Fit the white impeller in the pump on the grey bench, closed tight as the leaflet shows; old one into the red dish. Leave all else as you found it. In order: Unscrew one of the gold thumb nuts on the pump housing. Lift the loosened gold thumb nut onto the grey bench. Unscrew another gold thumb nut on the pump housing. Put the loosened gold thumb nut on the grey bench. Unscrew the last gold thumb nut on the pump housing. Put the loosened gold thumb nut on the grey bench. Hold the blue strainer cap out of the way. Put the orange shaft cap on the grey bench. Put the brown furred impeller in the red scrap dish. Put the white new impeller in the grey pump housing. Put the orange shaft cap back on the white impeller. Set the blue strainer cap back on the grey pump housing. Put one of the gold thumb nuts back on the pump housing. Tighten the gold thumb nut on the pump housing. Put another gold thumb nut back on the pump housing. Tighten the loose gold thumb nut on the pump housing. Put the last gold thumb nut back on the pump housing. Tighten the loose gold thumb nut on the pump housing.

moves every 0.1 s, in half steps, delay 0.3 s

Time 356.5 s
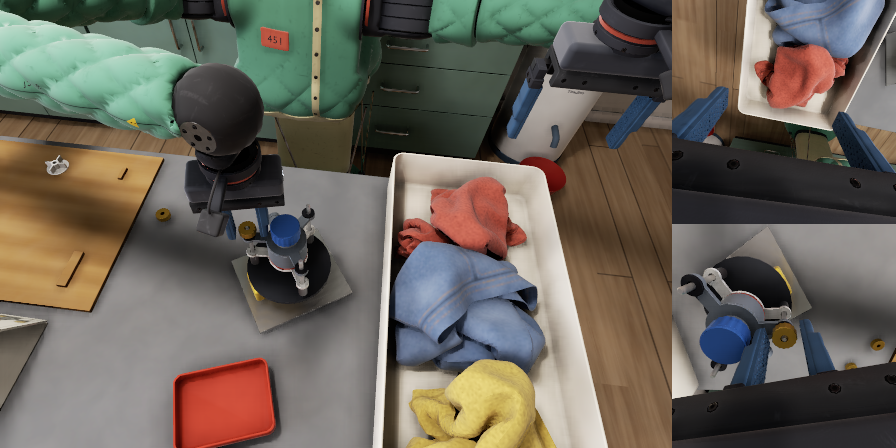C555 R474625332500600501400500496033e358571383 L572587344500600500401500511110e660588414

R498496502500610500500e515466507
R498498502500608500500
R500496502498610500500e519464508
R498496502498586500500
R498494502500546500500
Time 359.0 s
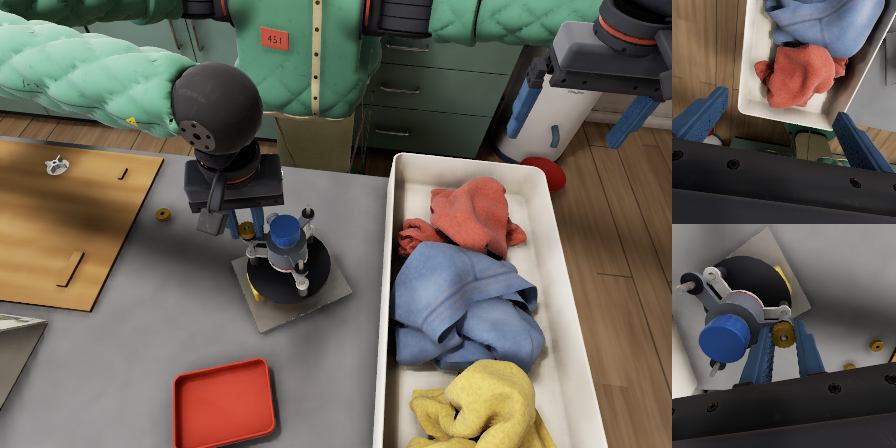C555 R474625332500600500403500476022e358573382 L572587344500600500401500511110e660588414

R500496502500386500500
R502496502500388500500e507534485
R502496502500388500500
R502496502500390500500e509528487
R502496504500386500500
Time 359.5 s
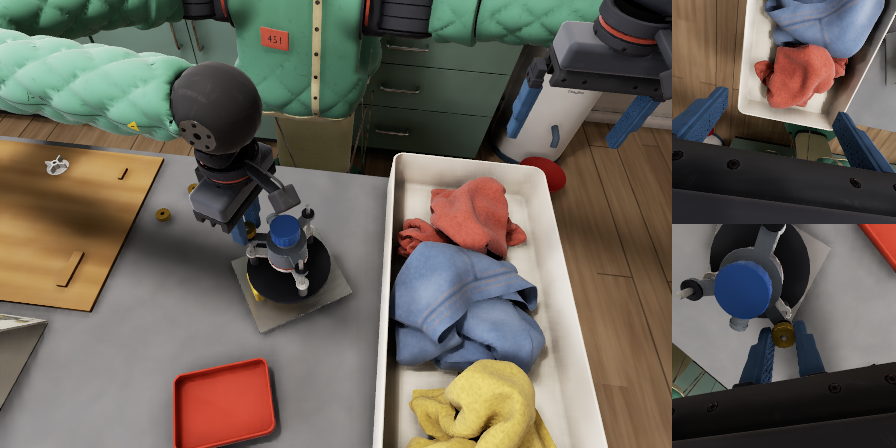C555 R474625332500600500467500406022e357581380 L572587344500600500401500511110e660588414

R502496504500390500500e509530487
R502496504500388500500
R502496504500388500500e509532487
R502496504500388500500
R500498504500388500500e509528489
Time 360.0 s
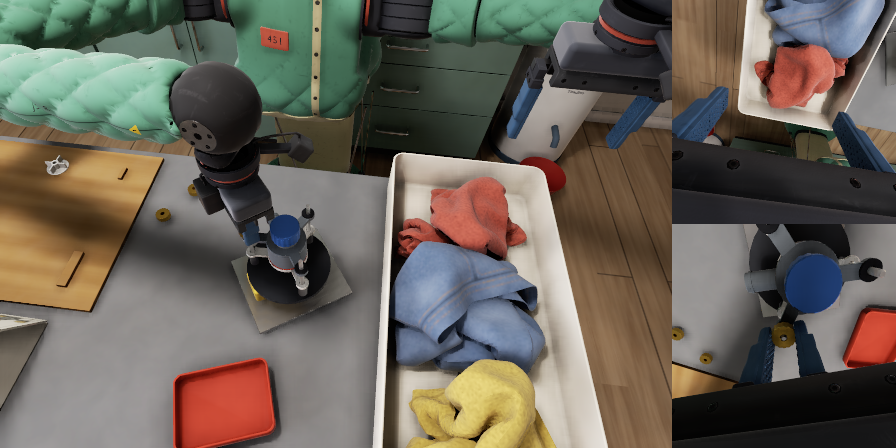C555 R474625332500600500561500421022e357588378 L572587344500600500401500511110e660588414

R500498504500386500500
R500496504500390500500e509524491
R500496504500414500500
R500492504502454500500e506498497
R500488504e506486499
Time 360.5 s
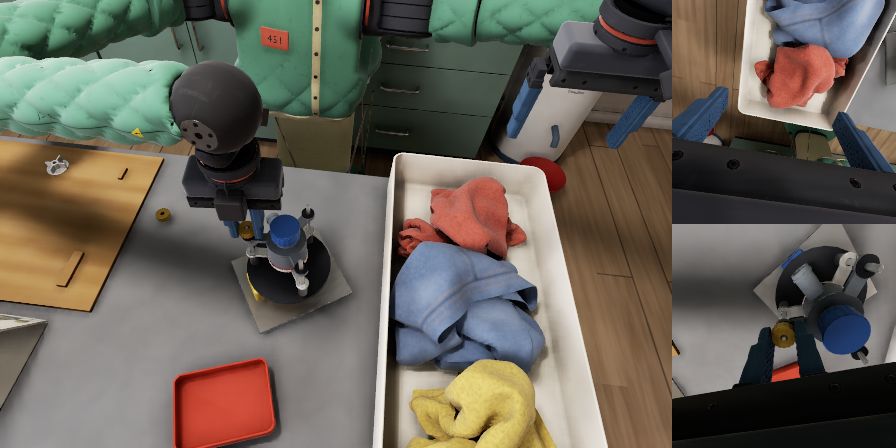C555 R474624332500600499600500509022e358594376 L573587344500600500401500511110e660588415

Re506488499
hold
hold
hold
R500488502 L482500500500500500460
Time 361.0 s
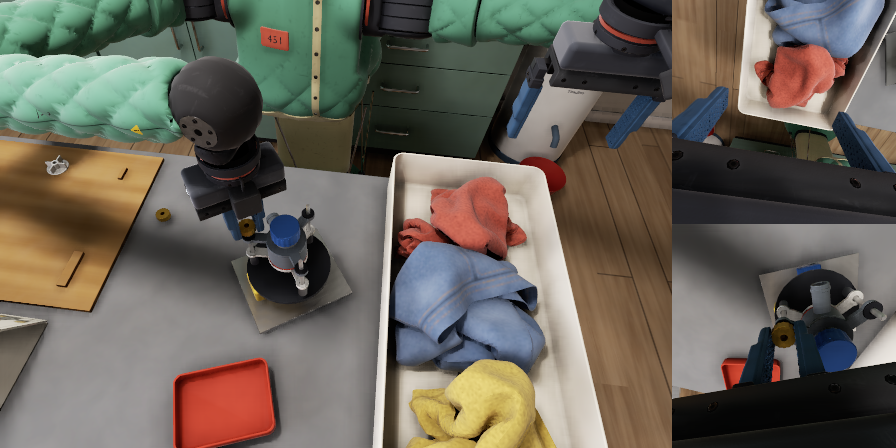C555 R474623332500600500589500546022e358593376 L572587344500600500401500511110e660588414

R500480502 L464506499500498500460
R498470504 L438514494500496500460
R496462504500506498500 L418520493500494500461
R486456505500530498500 L398526491500494500500e451480437
R467458509500558500500e484472517 L388528490500494500500e446478433
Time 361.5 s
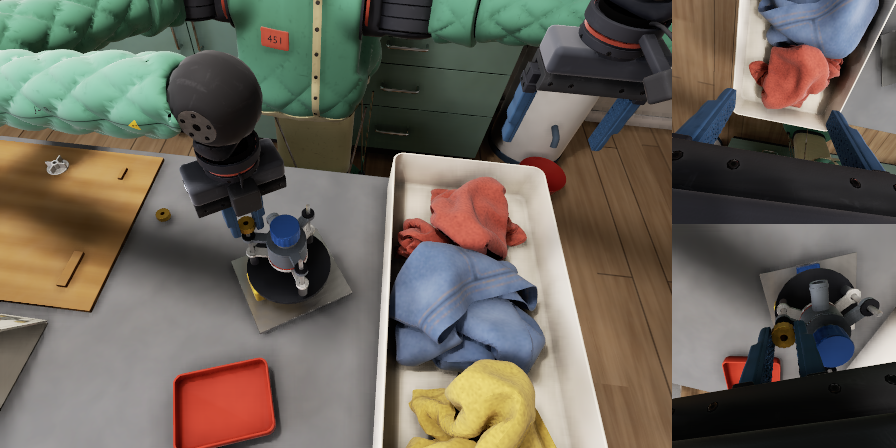C555 R474621332500600500589500546022e359592376 L568589343500600500401500510085e659587412

R434472518498584500500e453474536 L383528487498494500500e438480428
R405494526498602500500e427488552 L381528487498494500500e432484426
R393526526500614500500e416506561 L381530487500494500500e427488423
R399550525502616500500e421518557 L381530487500494500500e422490425
R408572522502614500500e427528554 L385530487500492502500e418492428
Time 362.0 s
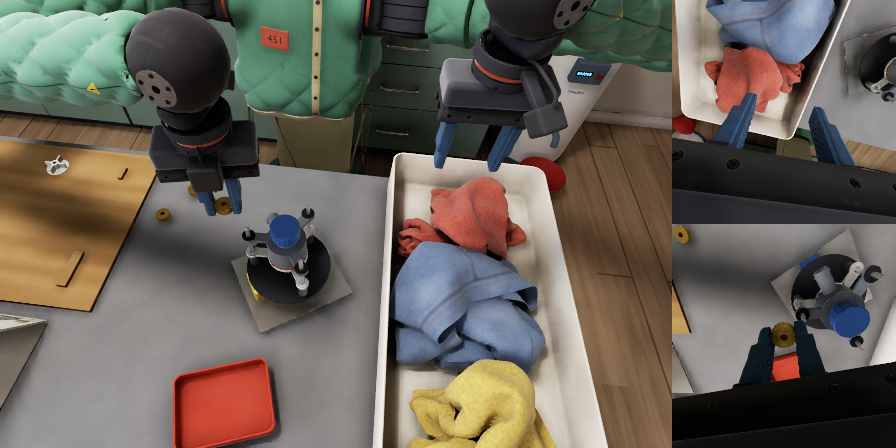C555 R465613334500600499600500502022e354585381 L541596339500600500400500505056e647582397

R414580522500614500500e431532556 L387532488500492502500e418490432
R414586522500616500500e435536556 L385532487500494502500
R416584522500614500500e439540555 L387528488498494500500
R424584519500610500500e447540549 L394524490498494500500
R436580518500600500500e460534541 L408522492
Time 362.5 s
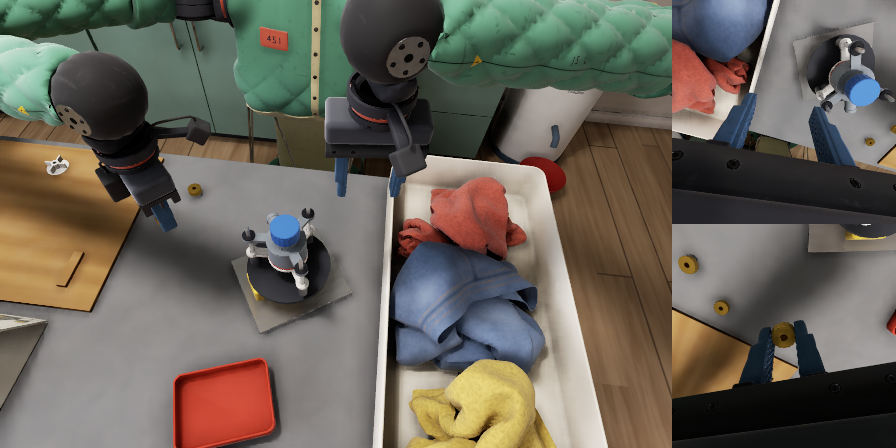C555 R440629339500600500554500416022e332589397 L512605335500600501400500498056e628578380

R463572511500578500500 L434518492500496502500
R488558505500550500500 L460510494
R502542502500524500500 L484502499
R504528502500508500500
R502518502
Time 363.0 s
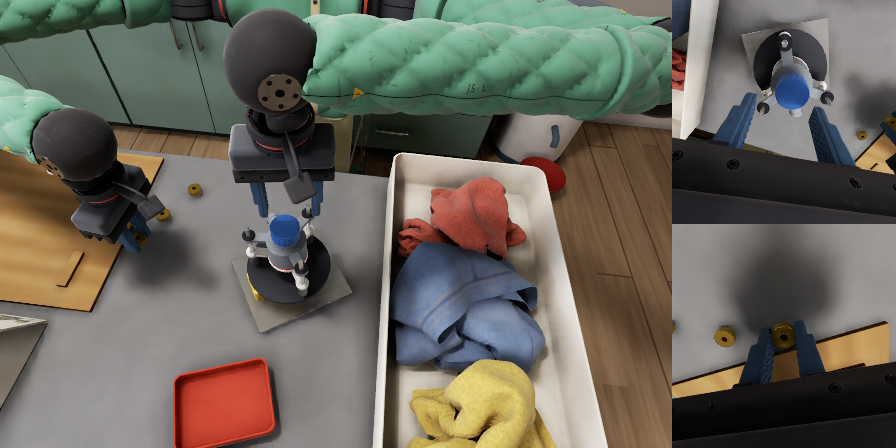C555 R425650342500600500473500404022e318597409 L488611332501600501400501494056e609575367

R502510502
R502504502
hold
hold
hold
